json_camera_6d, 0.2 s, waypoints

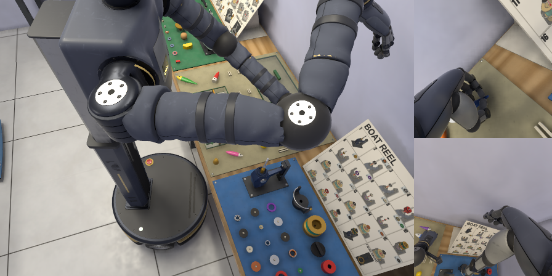R 358 -222 690, -3 53 85, 100 2 2, 96, tips 15 -12 123, 21 106 124, 4 106 125, -13 107 122, -28 104 102. L 397 -18 1180, 2 53 85, -100 5 -1, 0, tips 18 -37 106, 19 -55 108, 7 -45 63, -10 -42 56, -22 -42 51. Base. Camera 1764, 3 -53 -85
{"right": {"position": [0.358, -0.222, 0.690], "rotation": [0.005, -0.849, 0.528, 1.000, 0.018, 0.020], "gripper": 0.096, "thumb": [0.015, -0.012, 0.123], "index": [0.021, 0.106, 0.124], "middle": [0.004, 0.106, 0.125], "ring": [-0.013, 0.107, 0.122], "little": [-0.028, 0.104, 0.102]}, "left": {"position": [0.397, -0.018, 1.180], "rotation": [0.052, 0.849, -0.527, -0.998, 0.054, -0.011], "gripper": 0.000, "thumb": [0.018, -0.037, 0.106], "index": [0.019, -0.055, 0.108], "middle": [0.007, -0.045, 0.063], "ring": [-0.010, -0.042, 0.056], "little": [-0.022, -0.042, 0.051]}, "base": [0.000, 0.000, 0.000]}

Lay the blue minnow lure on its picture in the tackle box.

{"right": {"position": [0.358, -0.222, 0.690], "rotation": [0.005, -0.849, 0.528, 1.000, 0.018, 0.019], "gripper": 0.096, "thumb": [0.015, -0.012, 0.123], "index": [0.021, 0.106, 0.124], "middle": [0.004, 0.106, 0.125], "ring": [-0.013, 0.107, 0.122], "little": [-0.028, 0.104, 0.102]}, "left": {"position": [0.398, -0.020, 1.175], "rotation": [0.051, 0.848, -0.527, -0.999, 0.053, -0.011], "gripper": 0.000, "thumb": [0.019, -0.041, 0.104], "index": [0.020, -0.050, 0.105], "middle": [0.007, -0.045, 0.063], "ring": [-0.010, -0.043, 0.056], "little": [-0.021, -0.041, 0.051]}, "base": [0.000, 0.000, 0.000]}
